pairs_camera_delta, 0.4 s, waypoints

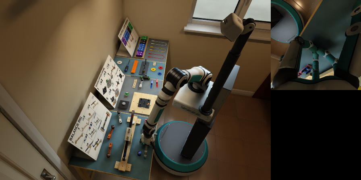R 90 422 1447, -1 65 76, -88 -36 30, 1, tips 0 -8 128, 112 -36 130, 6 7 130, -6 7 130, -106 -35 135. Base. Camera 1378, 1 -65 -76

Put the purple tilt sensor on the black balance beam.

position x=-45 y=-72 z=-124 rotation rx=+11.7 ry=-3.6 rz=-11.2 grip=-1 thumb thumb_x=+0 thumb_y=+9 thumb_z=-7 index index_x=+0 index_y=+0 index_z=+0 middle middle_x=-8 middle_y=-9 middle_z=-10 ring ring_x=+8 ring_y=-9 ring_z=-10 little little_x=+0 little_y=+0 little_z=+0
